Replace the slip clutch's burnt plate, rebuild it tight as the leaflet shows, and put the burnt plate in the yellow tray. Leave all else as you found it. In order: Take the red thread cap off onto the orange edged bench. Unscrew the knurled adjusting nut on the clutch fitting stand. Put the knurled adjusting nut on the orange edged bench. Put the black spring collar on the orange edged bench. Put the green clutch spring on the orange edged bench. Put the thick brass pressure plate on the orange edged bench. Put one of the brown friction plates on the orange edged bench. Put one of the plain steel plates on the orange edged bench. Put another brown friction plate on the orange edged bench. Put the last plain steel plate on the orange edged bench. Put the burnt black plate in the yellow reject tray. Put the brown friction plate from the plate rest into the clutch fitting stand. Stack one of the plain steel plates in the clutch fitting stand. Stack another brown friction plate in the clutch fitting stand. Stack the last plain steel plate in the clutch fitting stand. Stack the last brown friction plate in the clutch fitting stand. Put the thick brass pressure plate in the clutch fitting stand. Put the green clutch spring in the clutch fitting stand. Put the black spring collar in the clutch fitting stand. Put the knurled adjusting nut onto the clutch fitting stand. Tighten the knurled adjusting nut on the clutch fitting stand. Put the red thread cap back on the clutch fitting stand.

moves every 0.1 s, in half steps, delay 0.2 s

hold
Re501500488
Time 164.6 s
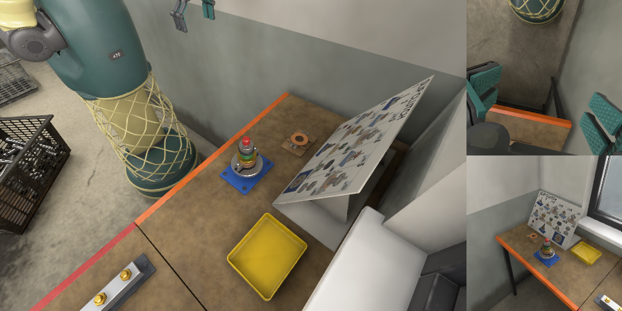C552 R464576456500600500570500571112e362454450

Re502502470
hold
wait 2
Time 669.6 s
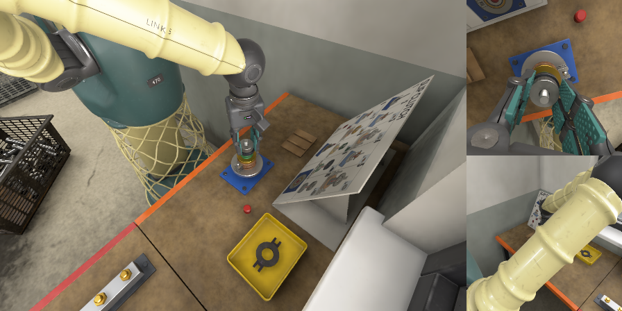C552 R502613348501600501401501485037e410488310

R500500500500576500500
R500500500500578502500
R500500500500578502500
R502498502500578502500
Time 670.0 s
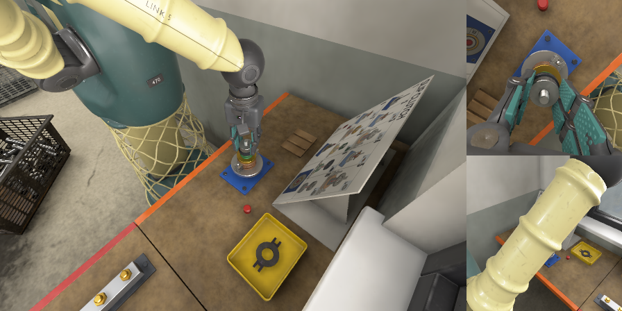C552 R502613348501600501413501549037e413477325

R502498502500578502500
R502498502502578502500
R500498502502578502500
R500498502502576502500
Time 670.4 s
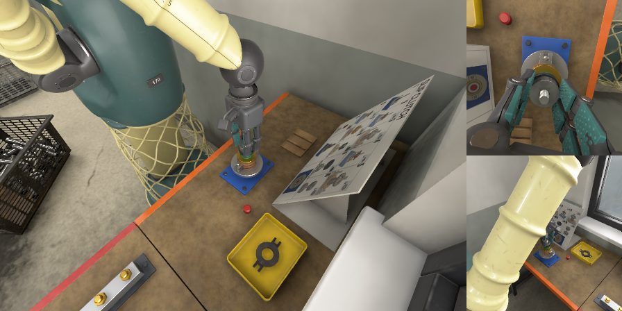C552 R502613348501600501456500590037e418469339

R500498502502576502500
R500498502500570500500
R500498502500542500500
hold
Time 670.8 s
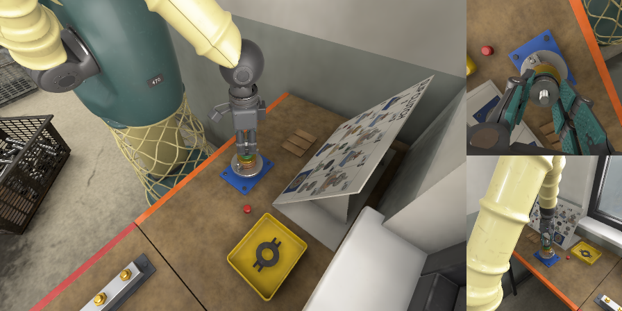C552 R502613348501600501513499599037e422465353

hold
R500500500500500500520
hold
hold
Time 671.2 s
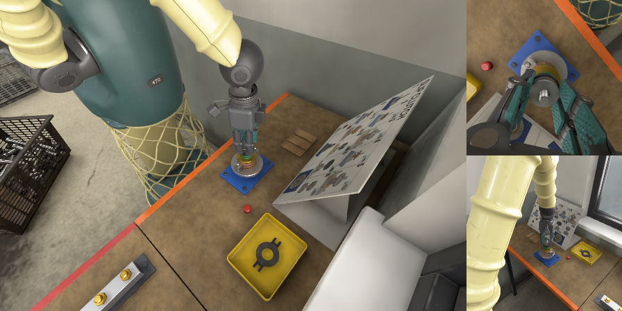C552 R502613348502600500526499597037e423464355

hold
hold
hold
hold
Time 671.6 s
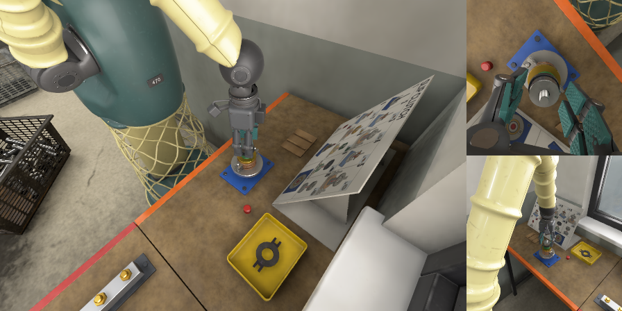C552 R502613348502600500526499597057e423464355

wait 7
R500500500500494500500
R500500500500472500500
R500500500500450500500
R500500500500440500500
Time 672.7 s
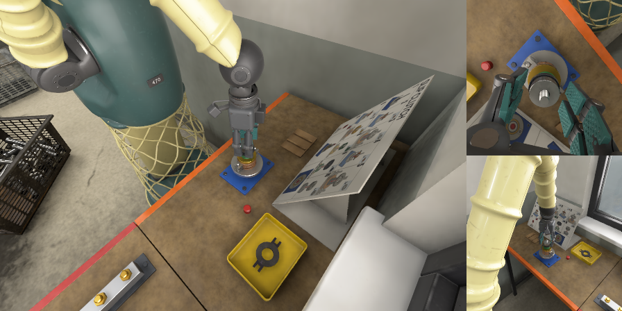C552 R502613348501600500521499598057e422465352

R500500502500438500500
R500500502500440500500
R500500502500440500500
R500500500500440498500
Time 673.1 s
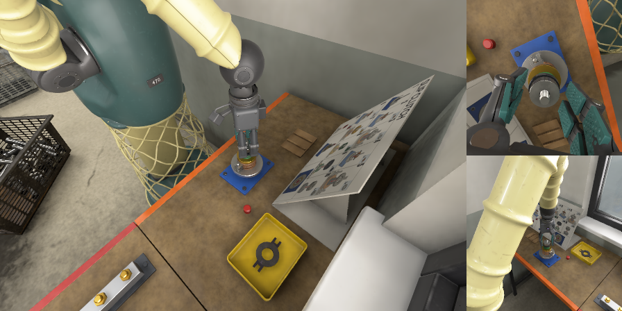C552 R502613348501600501476499597057e419468341

R500500500500442498500
R498500500498442500500
R500500500498440500500
R500500502500440500500
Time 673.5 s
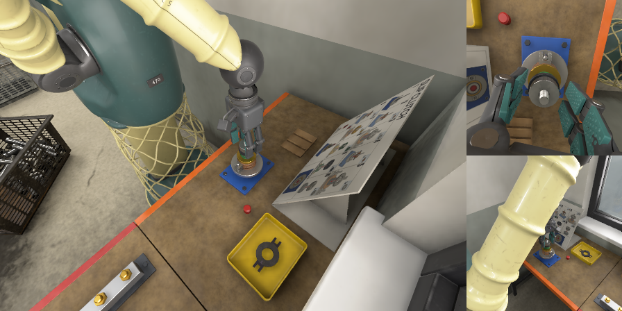C552 R502613348501600501435500576057e415473331

R500500500500440500500
R500500500500440500500
R502500500500440500500
R500500500500440500500
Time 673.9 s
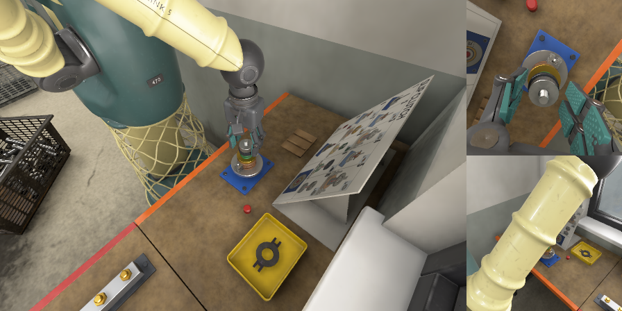C552 R502613348501600501410500544057e413477323

R500500502500440500500
R500500502500440500500
R500500502498442500500
R500500500500442500500
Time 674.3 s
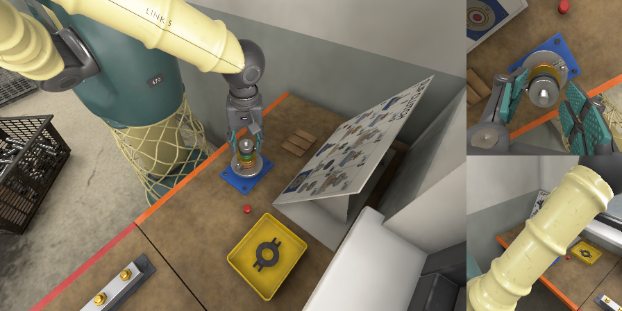C552 R502613348500600501400500499057e411484315

R500500500500440500500
R500500500500440498500
R502500500500440498500
R500500502500440500500
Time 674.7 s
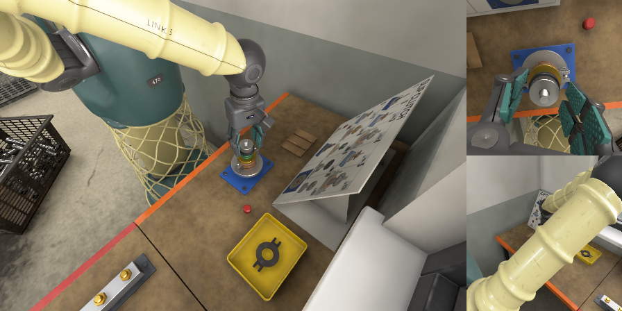C552 R502613348500600501411500455057e409490308

R500500502500440500500
R500500500498440500500
R500500500498440500500
R502500500500446500500
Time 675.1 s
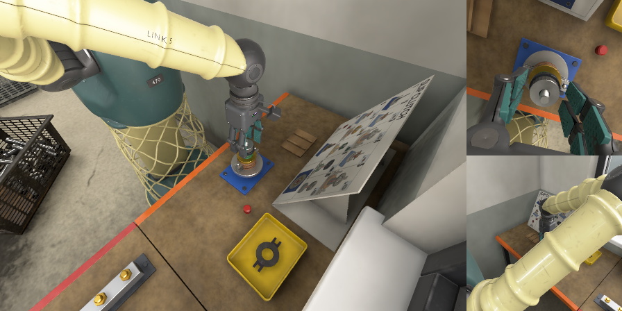C552 R502613348500600501445501416057e408497301

R500500500500468500500
R500500500500490500500
hold
hold
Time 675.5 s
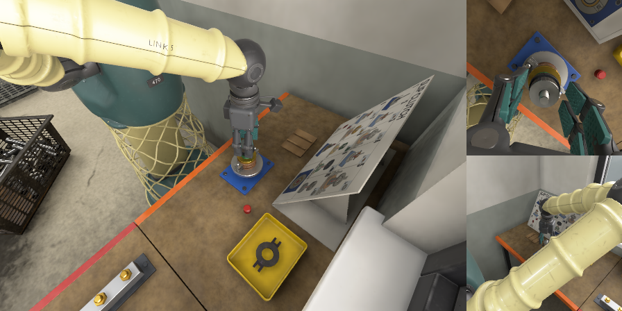C552 R502613347500600500475500403057e407500298

hold
hold
hold
R500498502500500500460
R500500502500500500460
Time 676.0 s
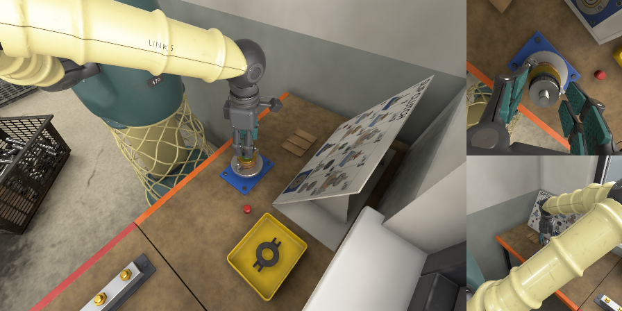C552 R502613348500600500474500403057e407500298

R500500500500500500460
R500500500500500500460
hold
hold
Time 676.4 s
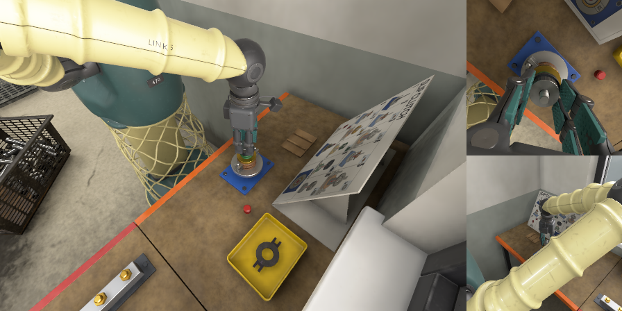C552 R502613348500600500474500403037e407500299

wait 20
R502500502500508500500
R502500502500536500500
R500500500500564500500
R500500500500576500500
